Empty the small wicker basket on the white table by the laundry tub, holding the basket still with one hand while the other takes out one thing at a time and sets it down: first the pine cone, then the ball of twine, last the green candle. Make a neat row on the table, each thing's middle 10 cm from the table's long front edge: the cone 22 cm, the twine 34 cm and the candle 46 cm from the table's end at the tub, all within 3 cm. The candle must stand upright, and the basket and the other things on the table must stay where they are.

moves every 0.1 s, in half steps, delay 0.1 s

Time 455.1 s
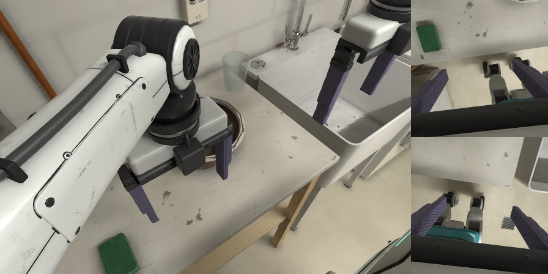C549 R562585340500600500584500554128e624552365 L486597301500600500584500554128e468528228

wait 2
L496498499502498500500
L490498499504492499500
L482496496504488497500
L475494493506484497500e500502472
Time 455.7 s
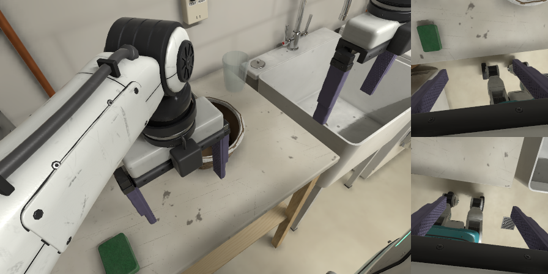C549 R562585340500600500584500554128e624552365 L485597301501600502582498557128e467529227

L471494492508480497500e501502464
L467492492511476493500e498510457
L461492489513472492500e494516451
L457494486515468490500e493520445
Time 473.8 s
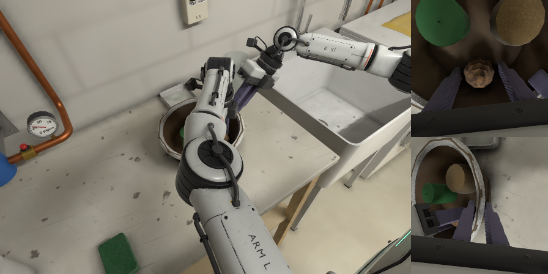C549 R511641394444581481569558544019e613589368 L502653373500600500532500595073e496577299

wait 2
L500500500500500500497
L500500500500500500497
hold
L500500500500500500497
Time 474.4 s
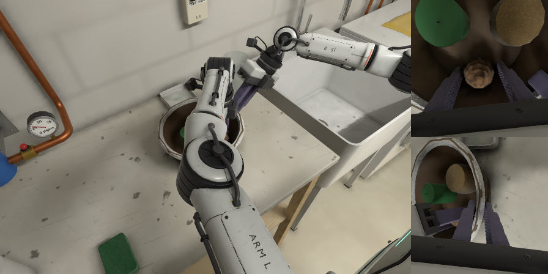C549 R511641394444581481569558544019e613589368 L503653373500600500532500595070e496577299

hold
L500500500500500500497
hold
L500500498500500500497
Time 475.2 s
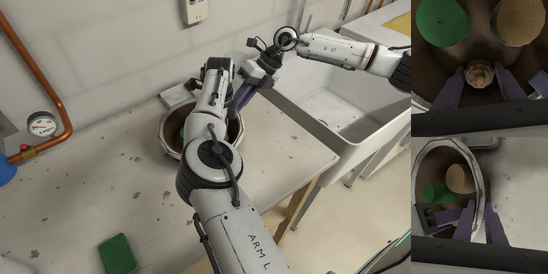C549 R511641394444581481569558544019e613589368 L502653373500600500532500595058e495576299

hold
L500500500500500500497
hold
L500500500500500500497
L500500500500500500497
L500500500500500500497
L500500500500500500497
L500500500500500500497
L500500500500500500497
L500498500502500500497
L500492500502500500497
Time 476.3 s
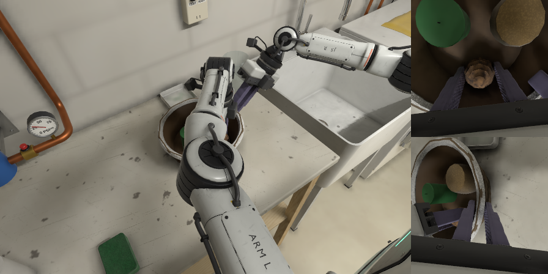C549 R511641394444581481569558544019e613589368 L502653373500600500532500595056e495576299

L500482500500500500497
L502470500498500500497
L500460500500500500497
L498454498
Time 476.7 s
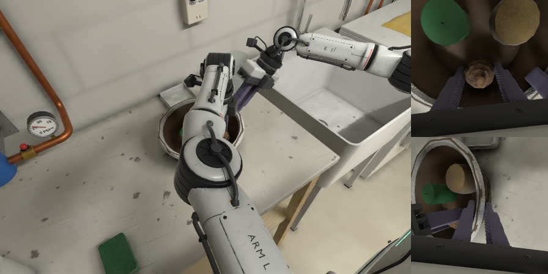C549 R511641394444581481569558544019e613589368 L503648373500600500532500595056e495573298

L498452498500500500497
L500454498498500500497e508472497
L502454500
L504452497
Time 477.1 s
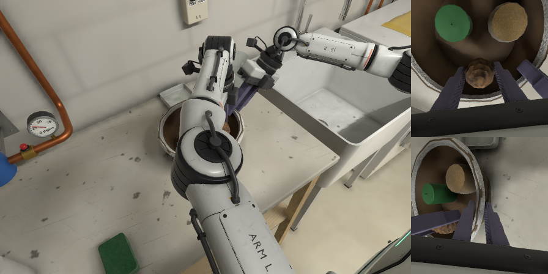C549 R511641394444581481569558544019e613589368 L502637373500600500532500595056e496567298

L509454493
L516458488
L524466483
L531476478
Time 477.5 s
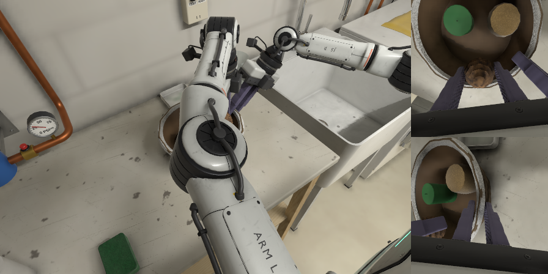C549 R511641394444581481569558544019e613589368 L505627371500600500532500595056e494562296

L536486474
L540492471e482478482
L540494469
L540496469
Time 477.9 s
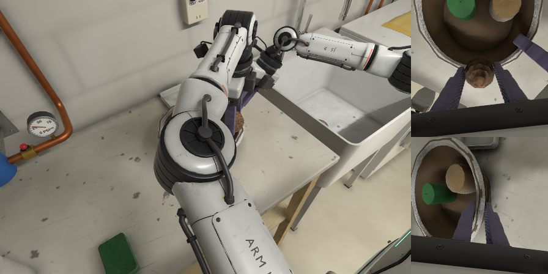C549 R511641394444581481569558544019e613589368 L512625366500600500532500595056e491558294

L542500471
L544504470
L544508470
L540512469e495490493
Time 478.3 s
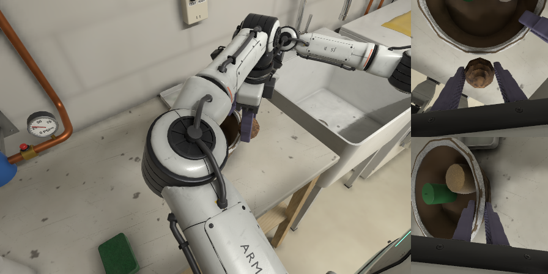C549 R511641394444581481569558544019e613589368 L522625359500600500532500595056e489556292

L536516472
L529520480
L524528485
L520536486
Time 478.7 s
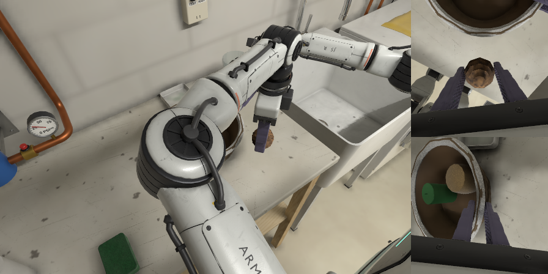C549 R511641394444581481569558544019e613589368 L529628353500600500531500595056e488555291

L513544490
L509550493500500500497
L507552495500500500497
L502550498502500500497e499516504
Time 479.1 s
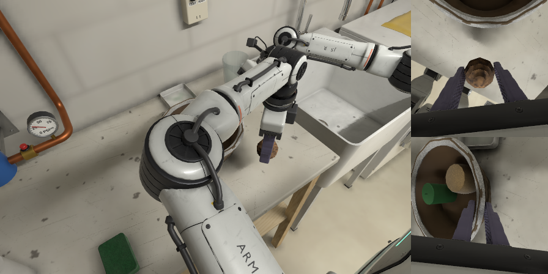C549 R511641394444581481569558544019e613589368 L533638351500600500531500595056e488559292

L500546500502500498497
L500542500500500498497
L498536500500500500497
L500524500
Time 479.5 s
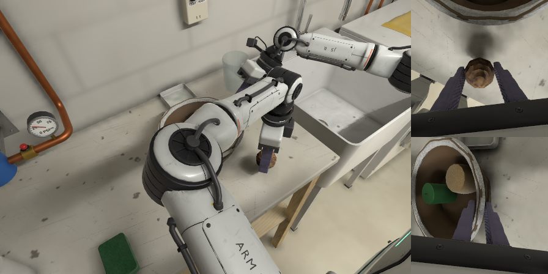C549 R511641394444581481569558544019e613589368 L533648351500600500531500595056e488563293

L500512500
L500504500
hold
hold
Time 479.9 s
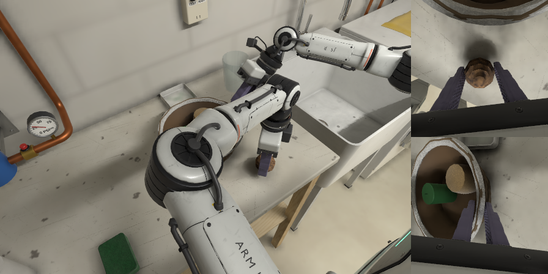C549 R511641394444581481569558544019e613589368 L533652351500600500532500595056e488565294

L500500500
L500502500
L500504500
L500506498
hold
L500504500
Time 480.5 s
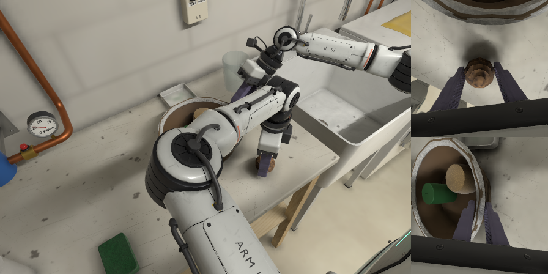C549 R511641394444581481569558544019e613589368 L533653351500600500532500595056e488566294

L500504500
L502504500
L502504500
L500504500
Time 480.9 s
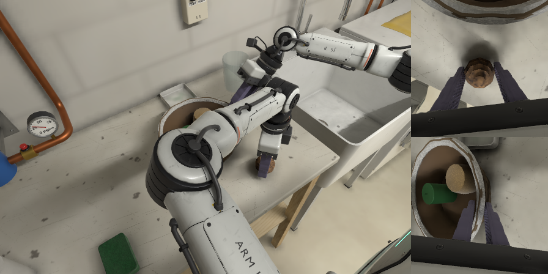C549 R511641394444581481569558544019e613589368 L533654351500600500532500595056e488566294

L500504500
L500504500500500500497
L500504500500500500497
L498504500500500500497
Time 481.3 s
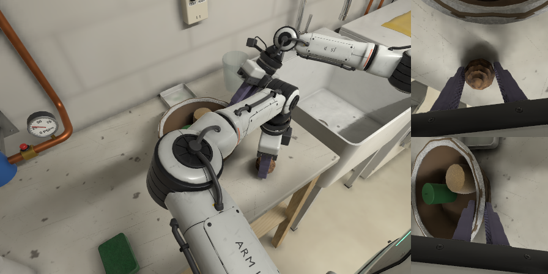C549 R511641394444581481569558544019e613589368 L533655351500600500531500595056e488567294

L498506500500500500497
L500506500500500500497
L500504500500500500497
L500502498500500500497
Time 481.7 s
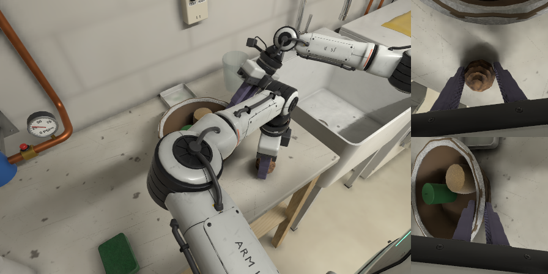C549 R511641394444581481569558544019e613589368 L533656351500600500531500595056e488568294

L500500498500500500497
L500500500500500500497
L500500500500500500497
L500500500500500500503
hold
L500500500500500500507
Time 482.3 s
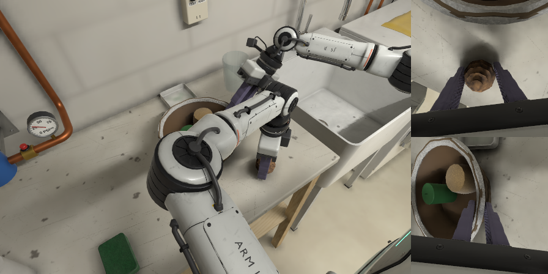C549 R511641394444581481569558544019e613589368 L533656351500600500531500595056e488568294

hold
hold
hold
L500500500500500500505
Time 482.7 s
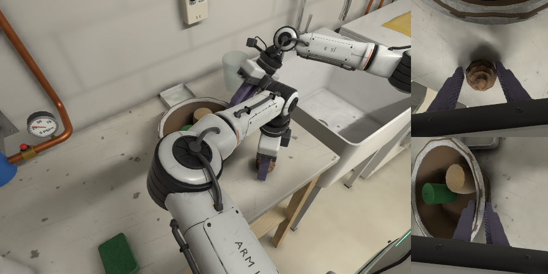C549 R511641394444581481569558544019e613589368 L533656351500600500531500595063e488568294

hold
L500500500500500500507
hold
L500500500500500500507
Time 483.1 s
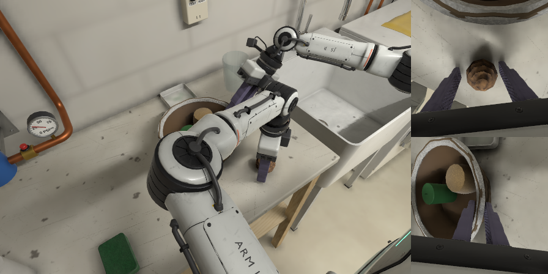C549 R511641394444581481569558544019e613589368 L533656351500600500531500595075e488568294

hold
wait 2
L500492498
L500482498
L500468500
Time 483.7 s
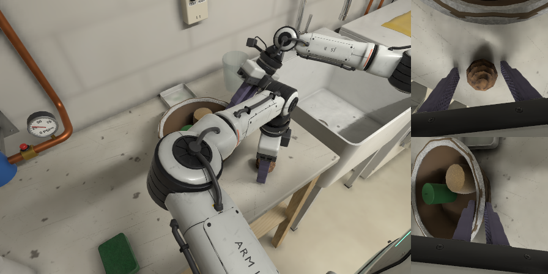C549 R511641394444581481569558544019e613589368 L533655351500600500531500595082e488567294

L500458502
L500452500e503468494
L500448500
L500450500500504502500
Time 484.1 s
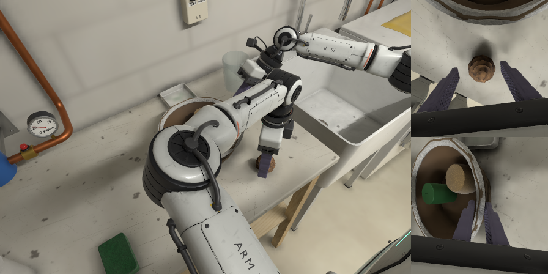C549 R511641394444581481569558544019e613589368 L533645351500600500531500595082e488561292

L494452501502506502500
L481452506504512503500
L468452510506518503500
L460460515505520505500
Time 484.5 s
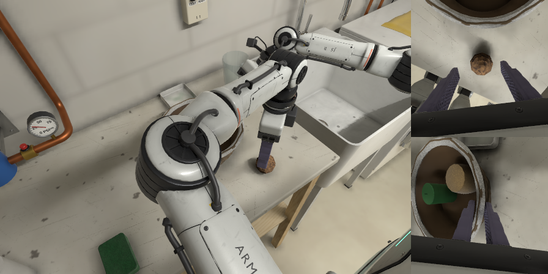C549 R511641394444581481569558544019e613589368 L531636351499600502537499593082e487557291

L457470517505520505500
L461480517507520505500
L465488518507522505500
L470490516507524505500
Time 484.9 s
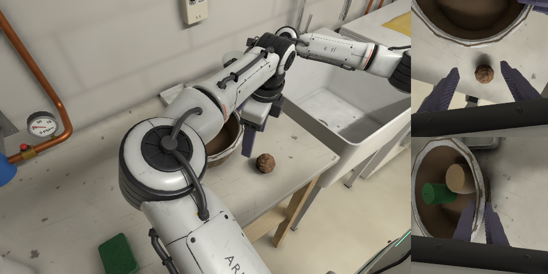C549 R511641394444581481569558544019e613589368 L522629355496600507551495586082e483555287

L469492518507522505500e489494489
L471492518507522505500
L469492518507524505500
L471494518507524505500
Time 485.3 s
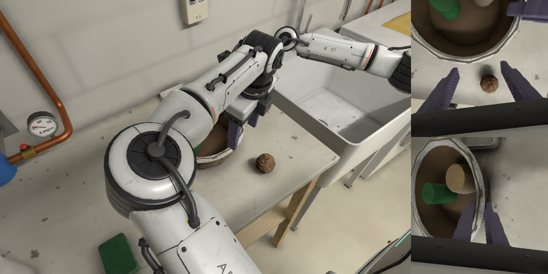C549 R511641394444581481569558544019e613589368 L516627359495599514566493575082e481554285

L471496520507522505500
L471496520507522505500
L471496518507522505500
L473496521507522505500
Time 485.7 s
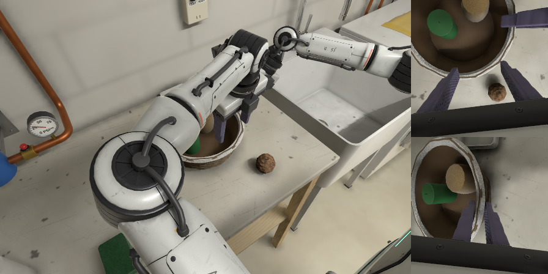C549 R511641394444581481569558544019e613589368 L509625363494598520578492562082e478556283

L473496521509524505500
L475498521509524505500
L475498521507522505500
L477498523507522505500e493504495
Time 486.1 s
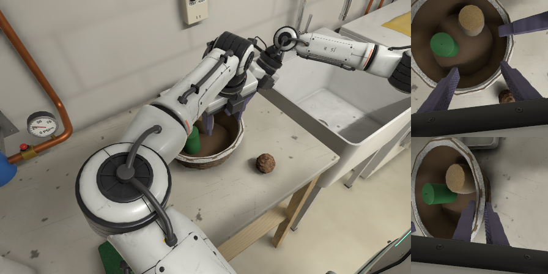C549 R511641394444581481569558544019e613589368 L502625368495596528590492544082e474558281

L477500523507522505500e493504495
L477502523507522505500e493508495
L477502525507524505500
L477504523507524505500
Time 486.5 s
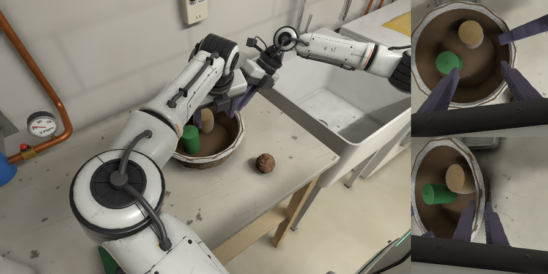C549 R511641394444581481569558544019e613589368 L497625374497594534596493527082e473560280

L477506523509522505500
L477510523509522505500
L480512526507522505500
L482514528507522505500
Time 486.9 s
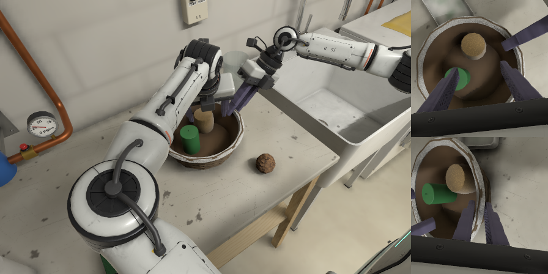C549 R511641394444581481569558544019e613589368 L493626378500592539599496511082e471563280

L482516526507522505500
L487520524508520503500
L491524523506516503500
L496522518504510503500
